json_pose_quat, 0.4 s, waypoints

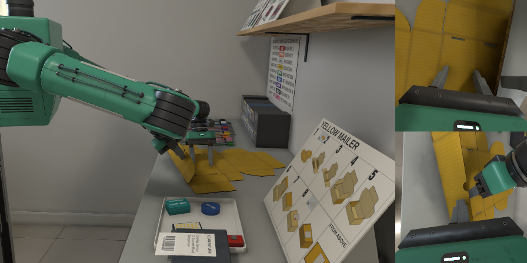R 549 -1 56, 58 24 -78, 80 0 60, 0. L 631 6 17, 1 -35 -94, -100 -1 0, 58. Base. Camera 278 -1143 457, 27 93 -25, 96 -27 3
{"right": {"position": [0.549, -0.001, 0.056], "rotation": [0.139, 0.638, 0.693, 0.304], "gripper": 0.000}, "left": {"position": [0.631, 0.006, 0.017], "rotation": [0.125, 0.698, -0.693, 0.129], "gripper": 0.058}, "base": [0.000, 0.000, 0.000]}

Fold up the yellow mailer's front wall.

{"right": {"position": [0.498, -0.044, 0.058], "rotation": [0.041, 0.681, 0.705, 0.194]}, "left": {"position": [0.628, 0.006, 0.006], "rotation": [0.124, 0.698, -0.694, 0.126], "gripper": 0.060}}
